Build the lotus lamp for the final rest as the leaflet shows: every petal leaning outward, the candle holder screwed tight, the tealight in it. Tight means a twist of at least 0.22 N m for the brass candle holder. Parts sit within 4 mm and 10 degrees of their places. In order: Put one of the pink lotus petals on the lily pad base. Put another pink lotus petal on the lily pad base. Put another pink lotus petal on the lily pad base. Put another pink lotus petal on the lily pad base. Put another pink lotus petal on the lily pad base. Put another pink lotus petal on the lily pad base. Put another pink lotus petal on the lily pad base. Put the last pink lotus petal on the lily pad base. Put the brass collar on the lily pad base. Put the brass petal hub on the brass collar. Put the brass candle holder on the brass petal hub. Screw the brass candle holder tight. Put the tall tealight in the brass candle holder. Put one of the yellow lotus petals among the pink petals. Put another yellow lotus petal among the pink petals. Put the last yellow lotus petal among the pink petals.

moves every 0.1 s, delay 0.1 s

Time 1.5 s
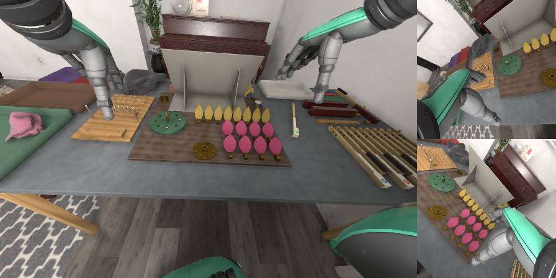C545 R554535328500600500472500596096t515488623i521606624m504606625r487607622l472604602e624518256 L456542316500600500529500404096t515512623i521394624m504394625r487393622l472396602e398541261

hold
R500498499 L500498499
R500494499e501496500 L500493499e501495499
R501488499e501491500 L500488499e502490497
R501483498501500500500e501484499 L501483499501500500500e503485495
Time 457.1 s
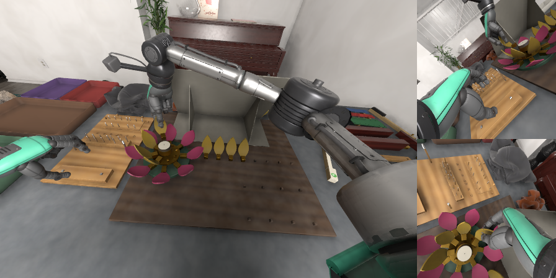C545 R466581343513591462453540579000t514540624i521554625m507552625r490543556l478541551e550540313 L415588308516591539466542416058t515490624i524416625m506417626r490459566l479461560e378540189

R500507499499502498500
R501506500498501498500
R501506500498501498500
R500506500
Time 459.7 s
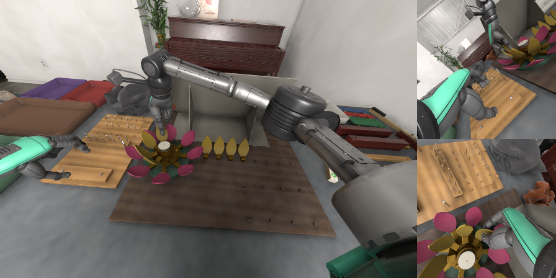C545 R465589343515589457459545579000t514540624i521553625m507553625r490543556l478541551e547544313 L415588308516591539466542416058t515490624i524416625m506417626r490459566l479461560e378540189

hold
R501500500
R500501500
R500502500
R500502500i499484493m498482489
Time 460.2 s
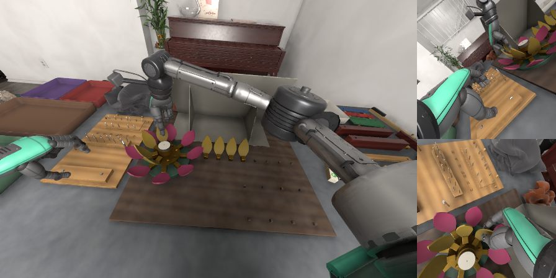C545 R465590343515589457459545579000t514540624i521553625m507553625r490543556l478541551e547544313 L415588308516591539466542416058t515490624i524416625m506417626r490459566l479461560e378540189

R500502500
R500503500
Ri498486493
R501502499
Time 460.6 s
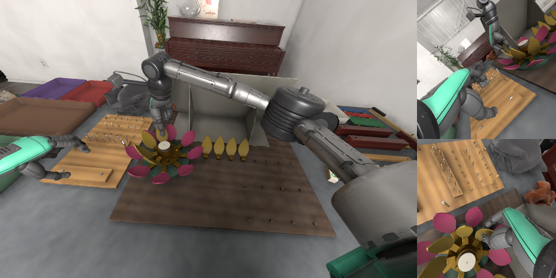C545 R465591344515589457459545579000t514540624i522553625m506552625r490543556l478541551e547545313 L415588308516591539466542416058t515490624i524416625m506417626r490459566l479461560e378540189

hold
hold
Rt499517493i500492496m499491495
R501501499t500499500i501500500m500499500
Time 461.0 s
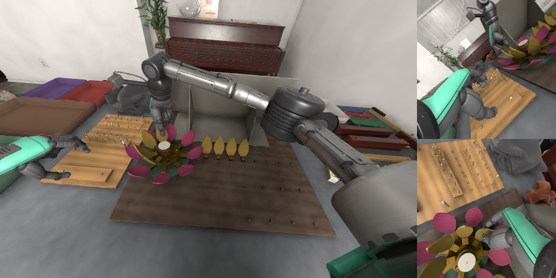C545 R465591344515589457459545579000t514540624i521554625m506552625r490543556l478541551e547545313 L415588308516591539466542416058t515490624i524416625m506417626r490459566l479461560e378540189

Ri500501500m500501500
Rt500499500i499501500m501501500
Rt500499500i499502500m500502500
Rt500498500i499502500m500503500
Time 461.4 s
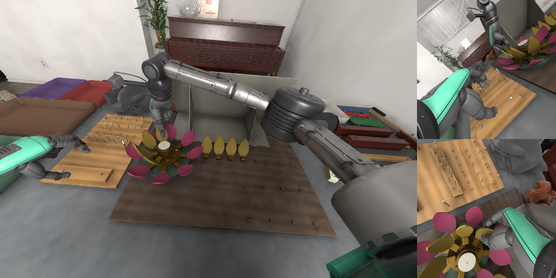C545 R465591343515589457459545579002t514538624i522556625m506554625r490543556l478541551e547545313 L415588308516591539466542416058t515490624i524416625m506417626r490459566l479461560e378540189

Rt500491500i500509500m500510500r500500503l500499503
Rt501491500i501509500m500510500r500499504
Ri502506500r500498507l501498506
hold
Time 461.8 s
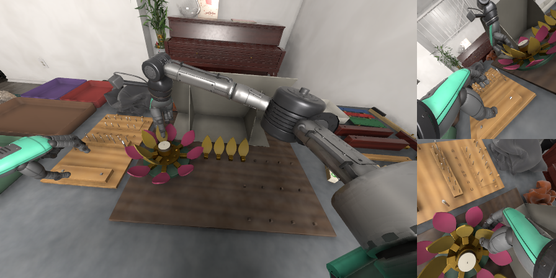C545 R465591343515589457459545579020t514529624i522565625m506565625r490541560l478540555e547545313 L415588308516591539466542416058t515490624i524416625m506417626r490459566l479461560e378540189

R500499500r500501503l500500503
R500496500502502500500r500500502l500500502
R499493501505504500500r500500502l500500502
R498489503508505499500i501501501
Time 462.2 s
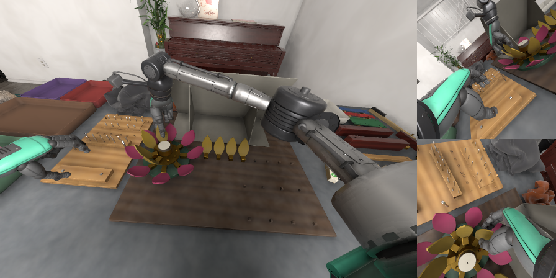C545 R465590344514590458461544581022t515528624i523565625m506565625r490541564l478539558e547544313 L415588308516591539466542416058t515490624i524416625m506417626r490459566l479461560e378540189

R498486504509506500500r500499501
R498483504510505501500r500499501
R500483504510502502500
R500481503509501503500e508489501
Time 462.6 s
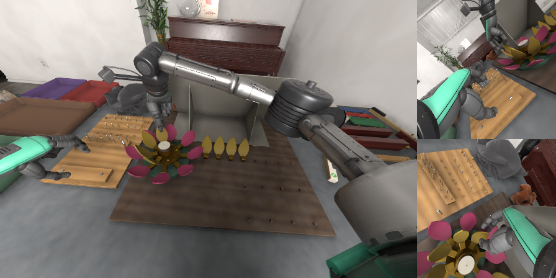C545 R464583346510595472467530590022t515528624i524566626m506565625r490540566l478539559e549540313 L415588308516591539466542416058t515490624i524416625m506417626r490459566l479461560e378540189

R500482502506500502500e506489501
R500486502503500501500
R500492501
hold
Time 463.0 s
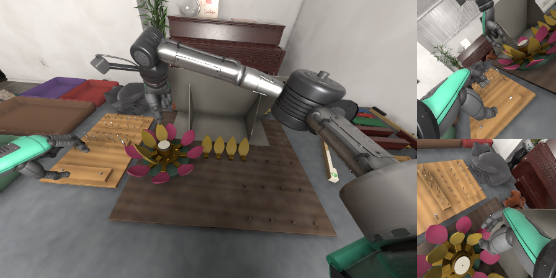C545 R464577347508597478467524591022t515528624i524566626m506565625r490540566l478539559e551537313 L415587308516591539466542416058t515490624i524416625m506417626r490459566l479461560e378540189

hold
R502499500m501501500
R511496498500502500500i500501500
R522492496500504500500
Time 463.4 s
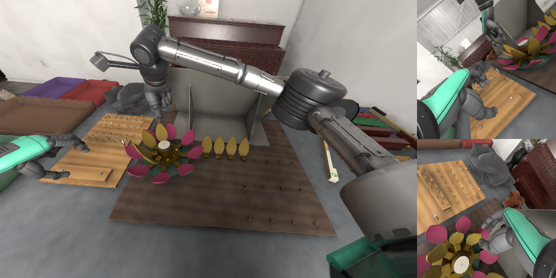C545 R466576347508597478468524592023t515528624i524566626m507566625r490540566l478539559e552536313 L415587308516591539466542416058t515490624i524416625m506417626r490459566l479461560e379540189

R534491492500506500500
R544493489500508500500
R549498489500509500500e545500494
R549501491499509500500e545500491
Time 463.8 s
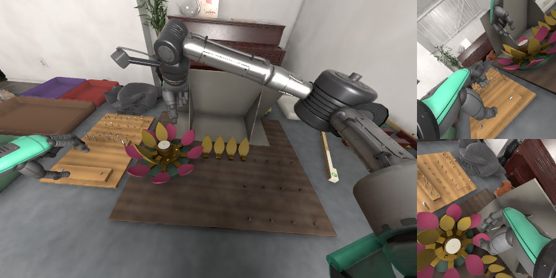C545 R483574343505597478478522595023t515528624i524567626m507566625r490540566l478539559e569537312 L415588308516591539466542416058t515490624i524416625m506417626r490459566l479461560e378540189

R549502491499508500500
R549503491499509499500
R550506493499509499500
R550509495499508499500
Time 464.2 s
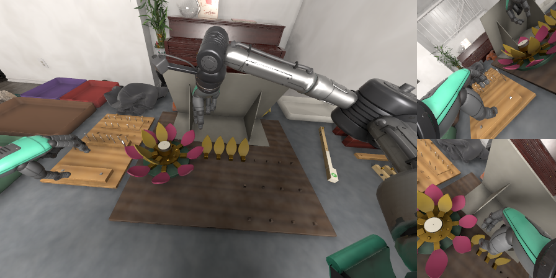C545 R504575339502597477491523597023t515528624i524567626m507566625r490540566l478539559e588538305 L415588308516591539466542416058t515490624i524416625m506417626r490459566l479461560e378540189

R550508497499508499500
R551506499499508500500e539499473
R550506501500507500500e537498470
R548506503500506499500e532499470
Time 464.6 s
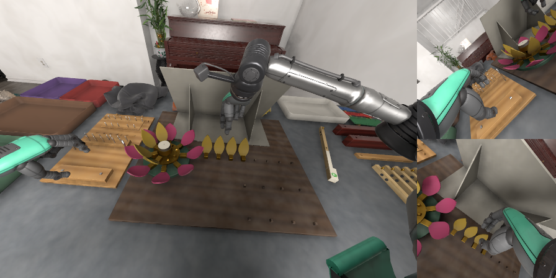C545 R526578338499597477502523597023t515528624i524567626m507566625r490540566l478539559e605539293 L415588308516591539466542416058t515490624i524416625m506417626r490459566l479461560e378540189

R543509504
R536513504499502500500
R521513505
R508512505
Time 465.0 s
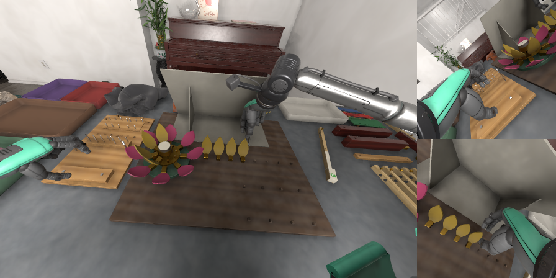C545 R540583340498597476506524597023t515528624i524567626m507566625r490540566l478539559e613540285 L414588309516591539466542416058t515490624i524416625m506417626r490459566l479461560e378540190

R501507503
R500502501
hold
hold
R499504500
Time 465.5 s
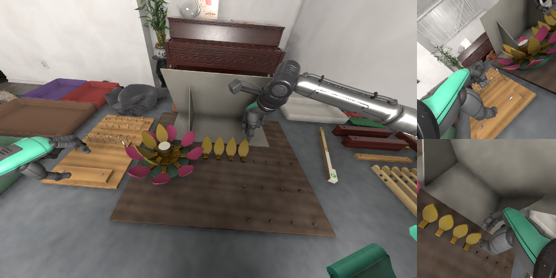C545 R541586341498597476506524597023t515528624i524567626m507566625r490540566l478539559e614540284 L414588309516591539466542416058t515490624i524416625m506417626r490459566l479461560e378540189

R498509499499500500500
R497513499497499500500
R497515498495499500500
R498517497492499500500
